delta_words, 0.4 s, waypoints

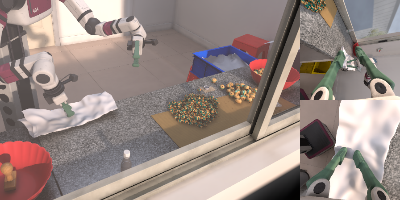R -268 664 879, 24 93 28, 52 12 -84, 19. L -20 535 1099, 0 21 -98, 0 -98 -21, 30. Camera 1433, 4 56 83, 100 -8 0

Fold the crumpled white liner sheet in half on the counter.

R left 2 down 6 away 2 tipnear 13 tipright 8 open 3 L left 1 up 1 away 1 tipaway 0
